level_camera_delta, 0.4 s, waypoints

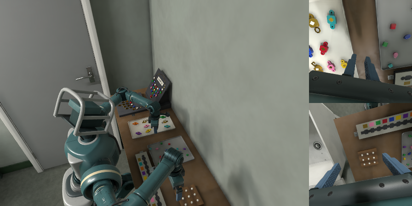R 43 888 504, 0 100 0, -31 0 95, 110. L -40 1060 1014, 0 100 0, -10 0 -100, 23. Base. Camera 1124, -3 63 78, 100 5 0

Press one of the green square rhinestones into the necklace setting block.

R500500500 L537512428500512500500 B500500500
